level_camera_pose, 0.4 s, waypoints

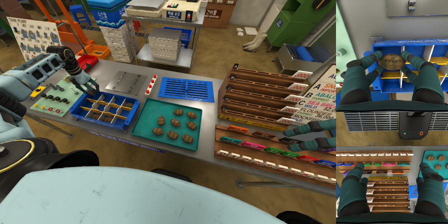R 359 259 70, 0 100 0, -97 0 25, 112, tips 19 -66 131, 19 66 131, -19 66 131, -19 -66 131. L -451 491 460, 1 100 -1, 96 -1 -29, 37, tips 19 26 131, 19 -28 131, -19 -28 131, -19 28 131. Base. Camera 572, 0 84 54, 100 0 0
R590565268500600500403500525112t500500500i500500500m500500500r500500500 L387623365501600499596499471037t500500500i500500500m500500500r500500500 B500500500

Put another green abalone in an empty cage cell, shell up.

L385626365500600500596500471034t500499500i500503500m500502500r500497499
